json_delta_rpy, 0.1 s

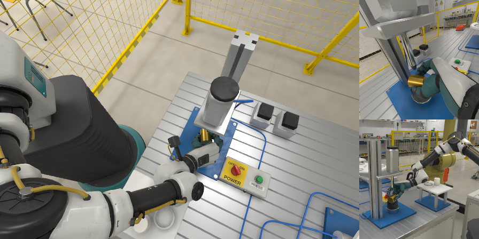R 561 -329 109, 35 68 -64, 93 -35 13, 31, tips 14 23 124, 23 67 125, 6 70 125, -10 43 56, -22 42 51. Camera 399 -504 716, 14 40 -90, 94 -34 0

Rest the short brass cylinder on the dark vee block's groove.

{"arm": {"position": {"x": -0.5, "y": 1.5, "z": -1.2}, "grip": 0.17}}
